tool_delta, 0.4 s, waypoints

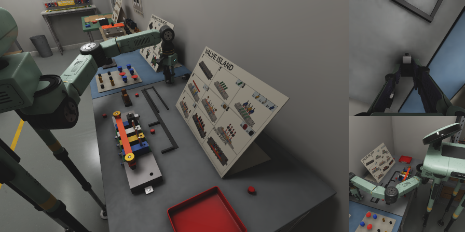R -53 490 930, 0 100 0, -76 0 65, 26. Base. Camera 517, -4 64 77, 100 6 0

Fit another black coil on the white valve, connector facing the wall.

R535484422500500457496 B500500500
